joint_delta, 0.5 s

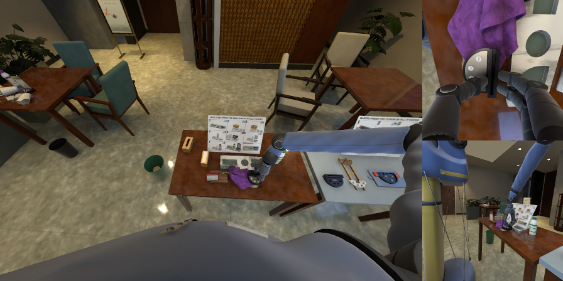R joints 71 50 -115 112 -55 -27 148, 548 -295 819, 4 -1 -100, 100 -3 4, 19, tips 0 -21 176, 15 20 178, -15 21 178. Torso joints 935. Base. Camera 130 -3 1742, 59 5 -80, 8 -100 0

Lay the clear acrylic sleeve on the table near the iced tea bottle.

R501500501501498500502513t500495500i500505500m500505500 B500500500
